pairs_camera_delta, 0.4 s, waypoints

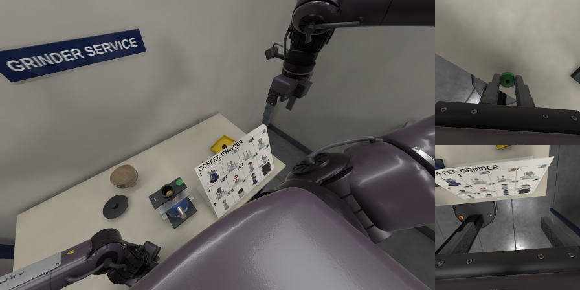R 192 -100 455, 0 64 77, 79 -48 39, 110. L -240 445 543, 0 64 77, 37 -71 60, 24. Base. Camera 751, 0 -64 -77

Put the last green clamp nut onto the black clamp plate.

R: position x=+0 y=+0 z=+0 | L: position x=+4 y=-74 z=-28 rotation rx=+0.1 ry=-20.7 rz=-25.2 grip=-24 | base forward=+0 left=+0 turn_left=+0.0
